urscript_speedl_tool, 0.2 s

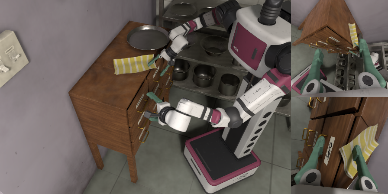R 34 936 1072, -65 74 -15, -75 -61 24, 80. L 4 810 678, -47 47 75, -8 -87 49, 100. Camera 1818, -2 74 67, 100 3 0

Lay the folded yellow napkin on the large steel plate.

speedl(in_tool([0.009, -0.030, -0.019, 0.00, 0.00, 0.00]), a=5) # right
rq_move(51) # right
speedl(in_tool([0.000, 0.000, 0.000, 0.00, 0.00, 0.00]), a=5) # left
rq_move(0) # left
